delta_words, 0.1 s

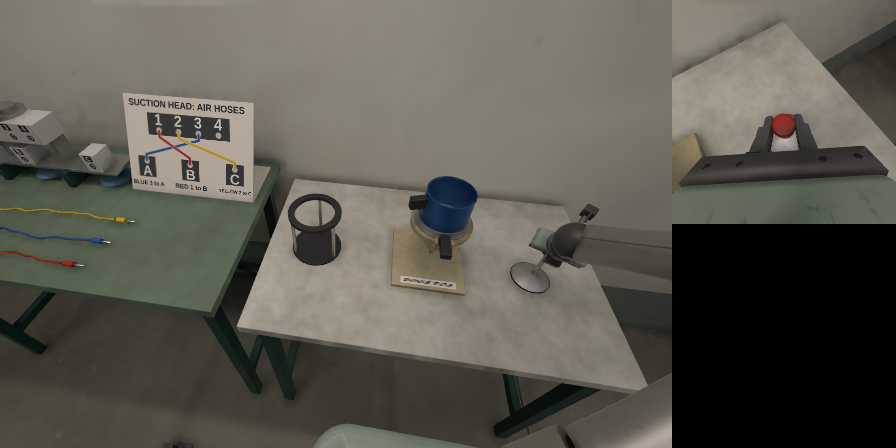R 550 643 511, 39 76 52, 80 0 -60, 29. Base. Camera 1506, 0 73 68, 100 0 0

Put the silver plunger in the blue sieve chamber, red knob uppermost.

R up 8 tipaway 0 close 29 B500500500
